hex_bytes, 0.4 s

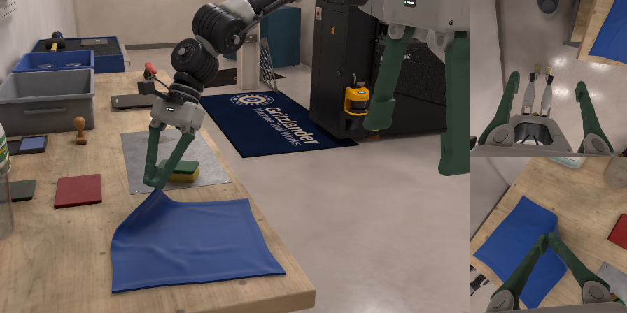R -157 388 835, -31 82 -47, -83 1 55, 1. L 188 175 482, 0 100 0, -27 0 96, 124. Camera 490, 0 37 93, 100 1 0

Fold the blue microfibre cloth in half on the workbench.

6DD56B69282E7F46E0FFF8007FF800800800800000
